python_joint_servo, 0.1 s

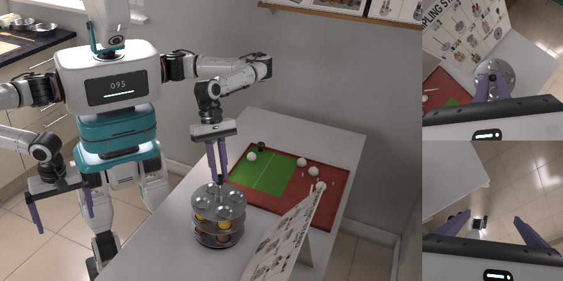R joints 112 55 -115 116 -81 79 -124, 408 -251 938, 0 0 -100, 1 -100 0, 128. L joints 101 50 -89 115 -102 84 62, 510 191 1024, 42 -3 -91, -8 -100 0, 20. Torso joints 363. Base. Camera 1292 -236 1758, -74 37 -56, 44 90 2
right.servo_j([1.962, 0.967, -2.013, 2.017, -1.418, 1.376, -2.164])
right.gripper.move(0.128)
left.servo_j([1.754, 0.864, -1.551, 2.009, -1.780, 1.457, 1.079])
left.gripper.move(0.020)
torso.move(0.363)
base.move(0.000, 0.000, 0.000)

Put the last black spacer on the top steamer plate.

left.servo_j([1.749, 0.866, -1.554, 2.012, -1.787, 1.452, 1.082])
left.gripper.move(0.016)
